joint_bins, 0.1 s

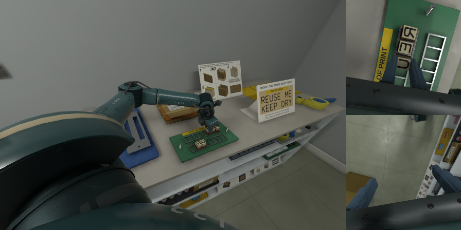R joints -4 110 27 126 -61 96 -137, 306 -329 1148, 0 0 -100, 0 100 0, 110. L joints 77 49 -89 93 -110 65 25, 559 237 917, 33 -8 -94, -38 -92 -5, 24. Torso joints 430. Base. Head 44 38. Camera 91 60 1370, 57 55 -61, 70 -72 0

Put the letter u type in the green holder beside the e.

128 128 128 128 128 128 128 255 128 127 128 125 130 130 127 25 128 128 128 128 128 128
